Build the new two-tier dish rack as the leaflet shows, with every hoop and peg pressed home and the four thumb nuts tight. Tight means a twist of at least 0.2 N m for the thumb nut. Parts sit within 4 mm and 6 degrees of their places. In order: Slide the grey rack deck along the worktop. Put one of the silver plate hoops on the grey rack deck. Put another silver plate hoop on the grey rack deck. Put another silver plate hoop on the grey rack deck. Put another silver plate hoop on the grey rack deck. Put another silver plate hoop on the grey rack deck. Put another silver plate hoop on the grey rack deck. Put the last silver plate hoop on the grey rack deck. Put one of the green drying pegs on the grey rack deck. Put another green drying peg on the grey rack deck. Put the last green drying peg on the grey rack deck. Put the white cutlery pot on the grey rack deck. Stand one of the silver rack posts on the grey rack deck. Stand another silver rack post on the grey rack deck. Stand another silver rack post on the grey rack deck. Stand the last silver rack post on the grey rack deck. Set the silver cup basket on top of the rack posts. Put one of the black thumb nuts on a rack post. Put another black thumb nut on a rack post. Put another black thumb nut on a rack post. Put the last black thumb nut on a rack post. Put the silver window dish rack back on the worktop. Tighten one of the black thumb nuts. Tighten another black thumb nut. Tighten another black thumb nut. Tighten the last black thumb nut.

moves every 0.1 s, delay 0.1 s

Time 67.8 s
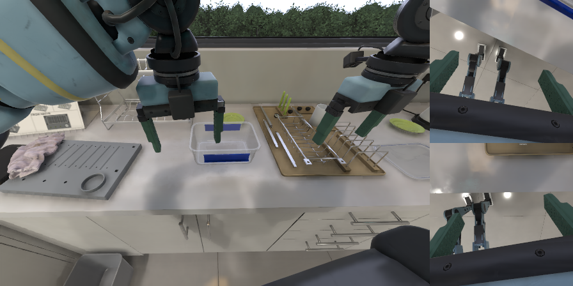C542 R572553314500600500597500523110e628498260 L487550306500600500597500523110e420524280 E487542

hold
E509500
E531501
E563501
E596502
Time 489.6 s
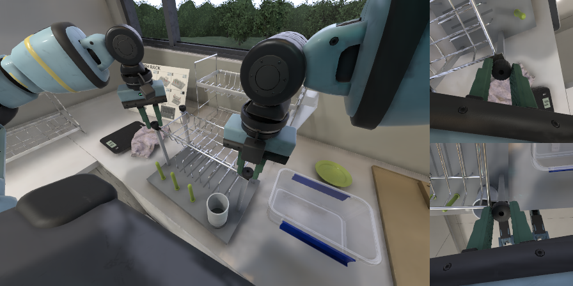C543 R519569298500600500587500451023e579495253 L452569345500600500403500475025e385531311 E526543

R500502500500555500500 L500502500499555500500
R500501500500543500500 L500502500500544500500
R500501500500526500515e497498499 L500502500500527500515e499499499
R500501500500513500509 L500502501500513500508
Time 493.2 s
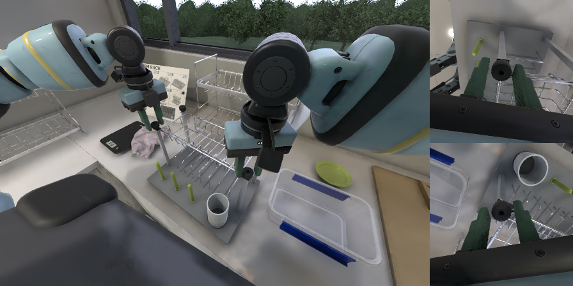C543 R519569298500600500402500480032e588527265 L452569345500600500556500583033e385528310 E526543

R500499500501452500500 L501499500500452500500
R500502500500469500500 L500501500500469500500
R500501500500484500467 L500500500500484500467
R500500500500493500500
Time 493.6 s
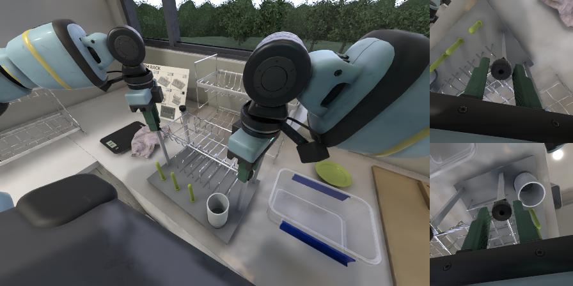C543 R519569299500600500437500422032e587530266 L453570345500600500491500600033e385527310 E526543

L500500500500499500500
hold
hold
hold
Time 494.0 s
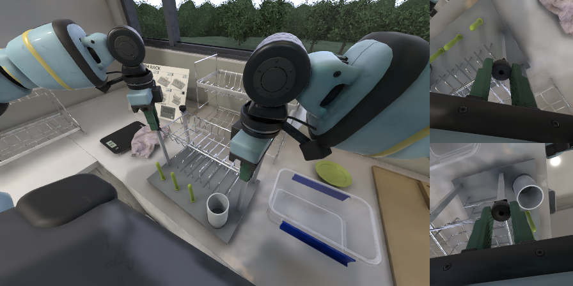C543 R519569299500600500442500419024e587531267 L453570345500600500485500599024e385527310 E526543

hold
hold
R500500500500524500500e502481495 L500500499500523500500e499498499
R500501500500548500500 L500501499500547500500
R500501499500555500500e502485495 L500501500500555500500
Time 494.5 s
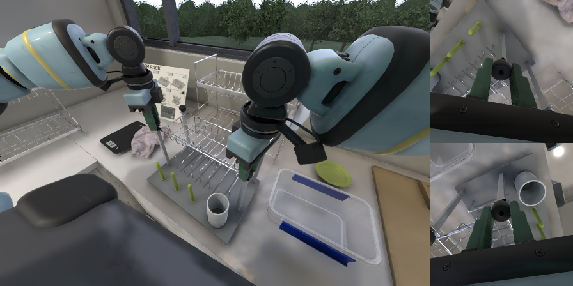C543 R519569299500600500423500436024e588528266 L453570345500600500510500599024e385527309 E526543

R500501500500555500500 L500501500499556500500e500500500
R500501500500556500500 L500501500499556500500
R500501500500556500500e500490497 L500501500500556500500
R500501500500554500500 L500501500500554500500
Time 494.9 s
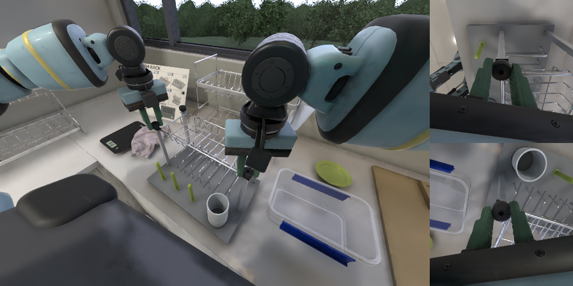C543 R519569298500600500401500516024e588522264 L453570345500600500582500558024e385527310 E526543

R500501500500552500500e498487496 L500501500499552500500
R500501500500552500500e498492498 L500501501499552500500
R500501500500554500500 L499501500500554500500
R500501500500555500500 L499501500500555500500
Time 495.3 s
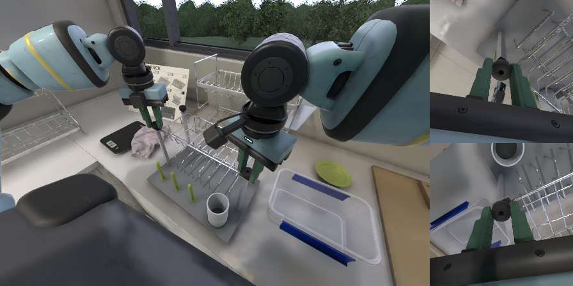C543 R519569299500600500444500583024e587517263 L453570345500600500598500480024e385529310 E526543

R500501500500555500500e499487495 L500501500500555500500e501499500
R500501501501555500500 L500501500500555500500
R500501501501556500500e497485494 L500501500500556500500
R500501501500556500500 L499501500500556500500
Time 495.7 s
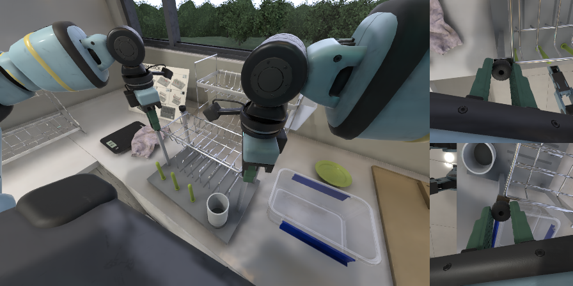C543 R519569299500600500525500597024e586512261 L453570345500600500550500413024e385529310 E526543

R500501501500556500500e495486495 L499501500500556500500
R500501500501556500500 L500501501499556500500
R500501500501555500500e492482493 L500501501499556500500
R500501501500555500500 L500501500500556500500e500501500
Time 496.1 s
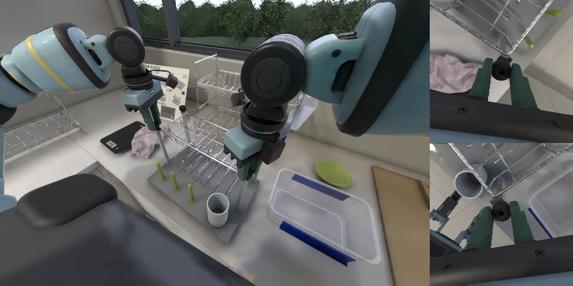C543 R519569299500600500589500545024e585506258 L453570345500600500467500406024e385531311 E526543

R500501500500556500500 L500501500500555500500
R500501500500556500500e490483492 L500501500500555500500
R500501500500555500500 L500501500500556500500
R500501500500555500500e487482491 L500501500499556500500e500499500
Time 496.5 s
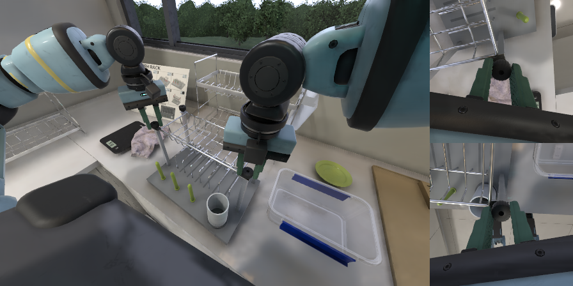C543 R519569298500600500588500452024e580496254 L452570345500600500404500473024e385532311 E526543

R500501500500556500500 L500501500499556500500
R500501500500556500500e485482490 L500501500500555500500
R500501500500544500500 L500501501500545500500
R500501500500528500514e498498499 L500501501500528500515
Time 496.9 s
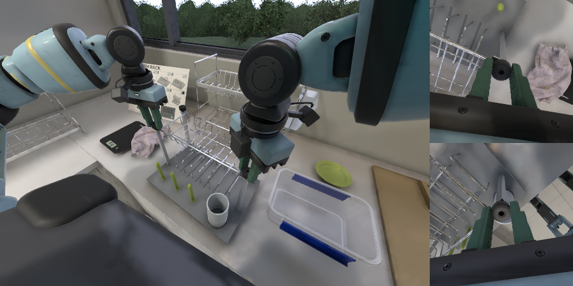C543 R519569298500600500534500406024e575490251 L452570345500600500410500543024e385532311 E526543

R500501501500514500509 L500501500500514500509
L500501500
R500499500500486500500e512514508 L500500500500486500500
R500500499500463500500 L500500500500463500500
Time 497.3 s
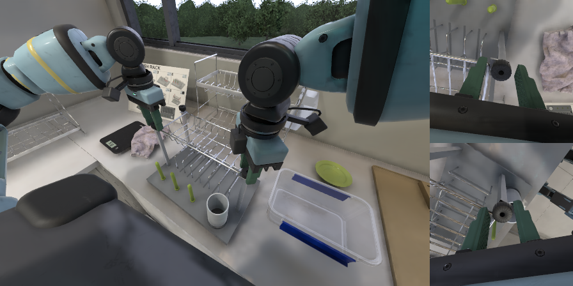C543 R519569298500600500519500402033e574489250 L452570345500600500418500557039e385532311 E526543

R501501501500449500500 L501500500500449500500e500497499
R500500501500446500500 L500499500500446500504
R500499500500446500500 L500499500500446500500
R500500499500446500500e508516508 L500500500500446500500e501497499
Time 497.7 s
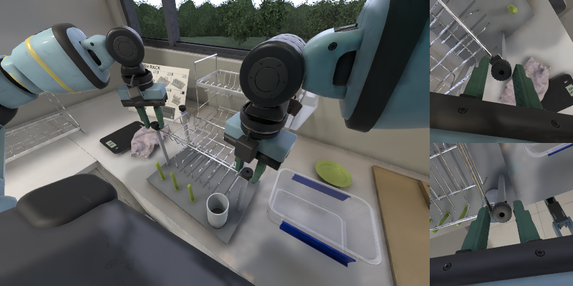C543 R519569298500600500581500442033e581499255 L452570345500600500401500485033e385531311 E526543

R500500500500445500500 L500500500500445501500
R500500500500445499500 L500500500500445500500
R500501500500446499500e504514506 L500501500499446500500
R499500500500446500500 L500500500499446500500e502495500
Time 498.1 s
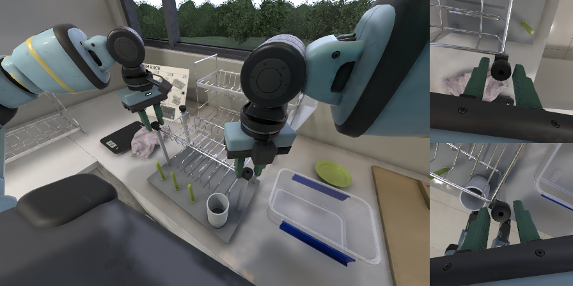C543 R519569299501600500598499522033e585507259 L453570345500600500445500417033e385531311 E526543

R500500500500446500500 L500500500500446500500
R501500500500446500500 L500500500500445500500
R500501500500446500500e503514505 L500500499500445501500
R499501500500445499500 L500499500500446501500
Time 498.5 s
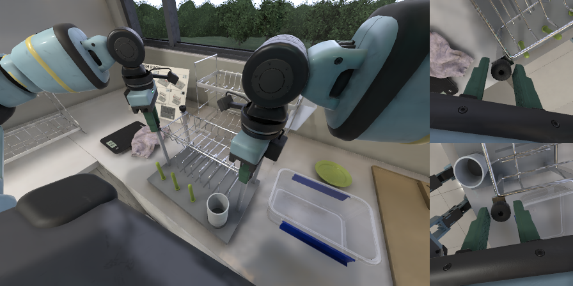C543 R519569299500600500550500587033e587514261 L453570345500600500525500403033e385530310 E526543

R500500499500446499500e500509504 L500499500500447500500e500497499
R500500500500448500500e501504501 L500500500500447500500
R500500500500447500500 L500500500500447500500
R500500500500446500500e501511504 L500500500500447500500
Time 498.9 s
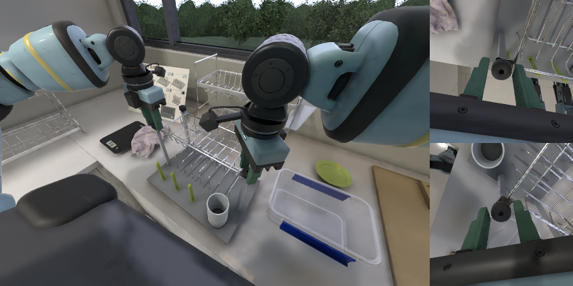C543 R519569299500600501471499596033e587517263 L453570345500600500588500452033e385529310 E526543

R500501500500446500500 L500500500500446500500
R500500500500446500500e500509503 L500500500500446500500e500497499
R500500500500446499500 L500501500500446500500
R500499500500446500500 L500499501500445500500
